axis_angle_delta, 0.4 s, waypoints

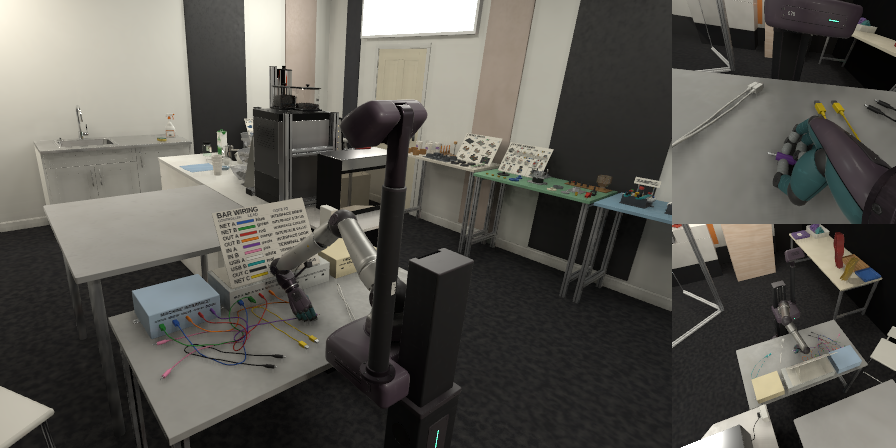R 479 -42 -4, -15 -44 -88, -95 32 0, 0, tips 18 34 106, 19 55 107, 6 44 71, -10 40 63, -21 39 57. Base. Camera -656 796 901, 73 -59 -34, -62 -78 4

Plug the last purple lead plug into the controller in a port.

position: 0.1 0.0 1.5; rotation: -0.45 0.89 -0.05 0.1; gripper: 0.0; thumb: 0.1 0.9 -0.4; index: 0.1 -0.9 -0.5; middle: 0.0 0.0 -0.5; ring: 0.0 0.0 -0.5; little: 0.0 0.0 -0.3
base: 0.0 0.0 0.0
